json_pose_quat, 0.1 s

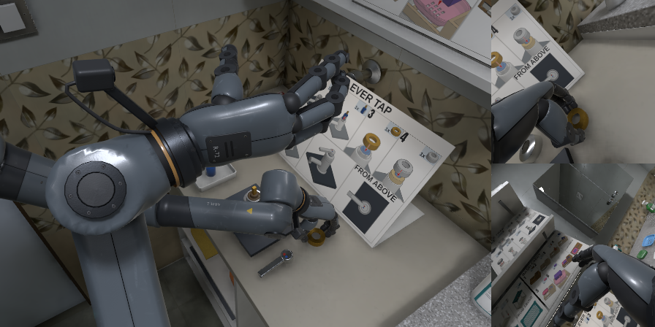R 536 75 579, 57 82 7, 82 -57 2, 96, tips 17 -13 122, 29 106 123, 6 107 125, -18 107 121. L 706 190 20, 1 -1 -100, -99 -11 -1, 41, tips 16 -17 124, 26 -76 125, 6 -74 125, -13 -42 57. Camera 409 -247 780, 18 67 -72, 96 -26 0
{"right": {"position": [0.536, 0.075, 0.579], "rotation": [0.333, -0.599, -0.322, -0.653], "gripper": 0.096, "thumb": [0.017, -0.013, 0.122], "index": [0.029, 0.106, 0.123], "middle": [0.006, 0.107, 0.125], "ring": [-0.018, 0.107, 0.121]}, "left": {"position": [0.706, 0.190, 0.020], "rotation": [0.002, 0.744, -0.668, 0.008], "gripper": 0.041, "thumb": [0.016, -0.017, 0.124], "index": [0.026, -0.076, 0.125], "middle": [0.006, -0.074, 0.125], "ring": [-0.013, -0.042, 0.057]}}

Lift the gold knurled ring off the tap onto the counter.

{"right": {"rotation": [0.334, -0.599, -0.323, -0.652]}, "left": {"position": [0.705, 0.191, 0.022], "rotation": [0.003, 0.744, -0.668, 0.008], "gripper": 0.047, "thumb": [0.016, -0.013, 0.124], "index": [0.026, -0.079, 0.125], "middle": [0.006, -0.079, 0.125]}}
